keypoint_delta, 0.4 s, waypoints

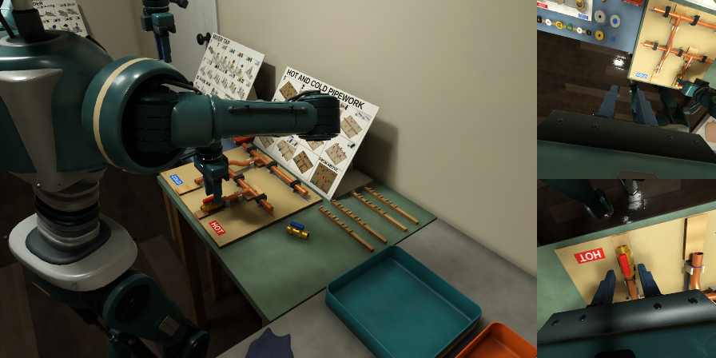R -147 618 797, 0 100 0, -57 0 82, 40. L -296 320 1059, 0 100 0, 57 0 -82, 30. Base. Camera 683, 0 58 82, 100 -1 0

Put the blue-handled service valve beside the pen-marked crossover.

R523483490496500493505500509 L500500500500500500500500500 B500500500
